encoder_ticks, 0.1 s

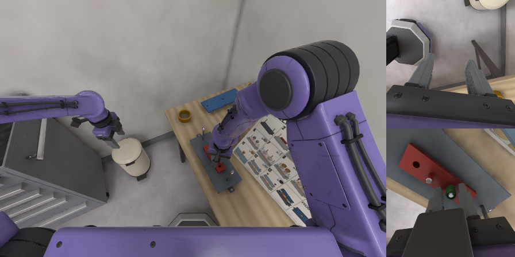R joints 130 -18 13 112 9 -18 37, 411 -113 862, 0 0 -100, -26 -97 0, 30. L joints 145 49 16 116 -49 -64 -39, 446 315 981, 0 -1 -100, 100 -4 0, 57. Torso joints 815. Base. Head 0 55. Camera 123 0 1520, 57 0 -82, 0 -100 0
3530,1844,2195,3326,2153,1845,2466,30,3699,2609,2226,3364,1486,1320,1608,57,815,0,0,2048,2048,2673

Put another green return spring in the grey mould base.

3594,1861,2212,3356,2156,1806,2466,30,3699,2609,2225,3364,1486,1320,1609,57,815,0,0,2048,2048,2673
